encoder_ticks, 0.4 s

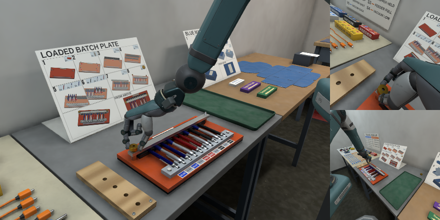R joints 4 45 113 -19 30, 632 -8 68, 15 29 -95, 89 -46 0, 7, tips 7 32 122, 17 62 125, 7 46 62. Torso joints 727. Base. Camera 570 596 460, -3 -91 -42, -100 1 5
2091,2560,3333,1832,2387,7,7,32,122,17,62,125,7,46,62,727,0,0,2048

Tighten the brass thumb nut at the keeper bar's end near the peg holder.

2096,2556,3337,1830,2386,0,7,31,123,18,63,125,7,46,62,727,0,0,2048
